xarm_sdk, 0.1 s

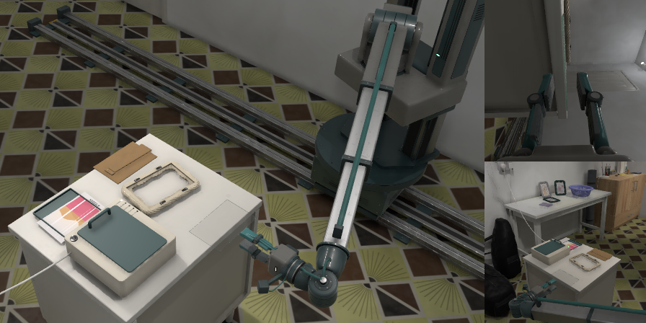R 845 371 1, 32 -95 0, 0 0 100, 31. Base. Camera 1433 1148 1128, -43 -61 -66, -84 54 5
arm.set_servo_cartesian([845.5, 370.7, 1.0, 90.1, -0.1, 18.6])
arm.set_gripper_position(276)
base.move(0.0, 0.0, 0.0)

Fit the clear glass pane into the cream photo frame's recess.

arm.set_servo_cartesian([851.4, 353.3, 2.0, 90.1, 0.0, 18.6])
arm.set_gripper_position(201)
